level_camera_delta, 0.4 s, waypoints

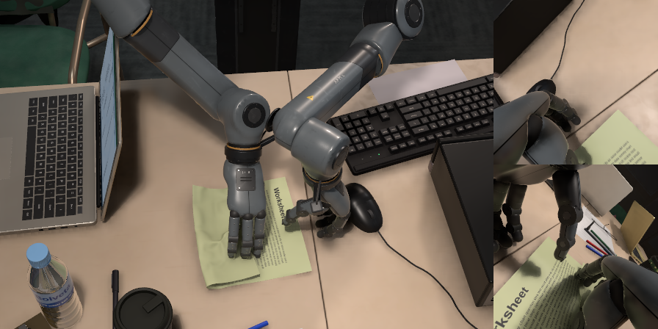R 2 1181 729, -11 99 -2, 9 -1 -100, 96, tips 16 -13 122, 29 106 123, 6 107 125, -18 107 121. L 108 1162 717, -53 85 0, -85 -52 -11, 58, tips 17 -10 124, 27 -84 125, 6 -84 124, -16 -85 121. Camera 1202, 0 81 59, 100 0 0

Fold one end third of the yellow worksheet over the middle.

R500509501500500500500t500500500i500499500m500500500r500499500 L499510500500500500500t500500500i500500500m500500500r500500500
